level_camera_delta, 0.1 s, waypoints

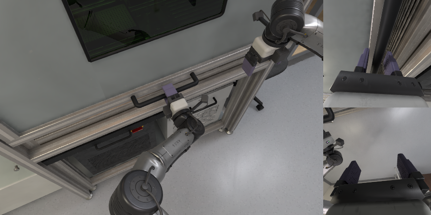R 291 583 473, 0 100 0, 91 0 42, 94. L 8 747 480, -42 0 91, 0 100 0, 39. Camera 1765, -2 87 48, 100 2 0

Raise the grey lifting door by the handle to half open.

R500500500 L500500500500500500474
